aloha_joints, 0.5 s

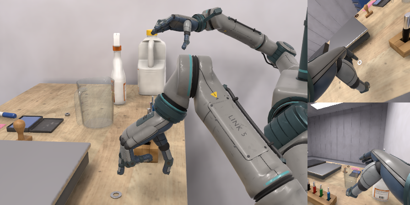R joints 130 73 82 112 -33 -41 27, 493 -99 269, 9 79 -60, 80 30 52, 93, tips 15 -10 122, 21 103 119, 4 105 123, -13 105 119, -28 101 98. L joints 131 114 88 137 -53 -129 88, 341 401 56, -5 -3 -100, -91 -40 6, 50, tips 15 0 122, 16 -94 121, 6 -37 87, -8 -31 78, -19 -32 71. Torso joints 655. Camera 71 908 381, 41 -86 -30, -90 -43 0
[2.290, 1.996, 1.541, 2.400, -0.929, -2.244, 1.533, 0.54, 0.015, 0.000, 0.122, 0.016, -0.094, 0.121, 0.006, -0.037, 0.087, -0.008, -0.031, 0.078, -0.019, -0.032, 0.071, 2.275, 1.282, 1.426, 1.953, -0.583, -0.723, 0.479, 1.00, 0.015, -0.010, 0.122, 0.021, 0.103, 0.119, 0.004, 0.105, 0.123, -0.013, 0.105, 0.119, -0.028, 0.101, 0.098, 0.655]

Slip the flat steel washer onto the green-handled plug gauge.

[2.388, 2.044, 1.449, 2.338, -0.970, -2.123, 1.202, 0.25, 0.017, -0.020, 0.105, 0.017, -0.075, 0.105, 0.006, -0.036, 0.087, -0.008, -0.031, 0.079, -0.018, -0.032, 0.071, 2.275, 1.282, 1.426, 1.953, -0.584, -0.722, 0.480, 1.00, 0.015, -0.010, 0.122, 0.021, 0.103, 0.119, 0.004, 0.105, 0.123, -0.013, 0.105, 0.119, -0.028, 0.101, 0.098, 0.655]
